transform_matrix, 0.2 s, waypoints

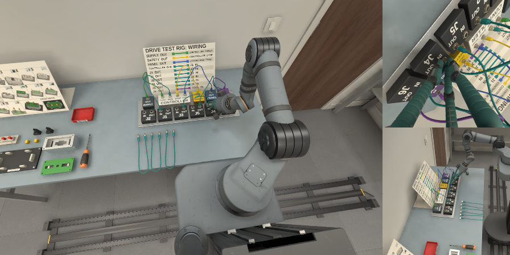R 581 -38 71, 56 33 -76, -12 94 32, 17. Base. Head -8 62. Camera 3 160 906, 47 -7 -88, -14 -99 0
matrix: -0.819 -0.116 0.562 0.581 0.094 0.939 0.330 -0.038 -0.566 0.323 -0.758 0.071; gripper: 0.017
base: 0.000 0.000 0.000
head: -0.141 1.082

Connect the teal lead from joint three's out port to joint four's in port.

matrix: -0.819 -0.116 0.562 0.582 0.094 0.939 0.330 -0.038 -0.566 0.323 -0.758 0.071; gripper: 0.028
head: -0.143 1.082
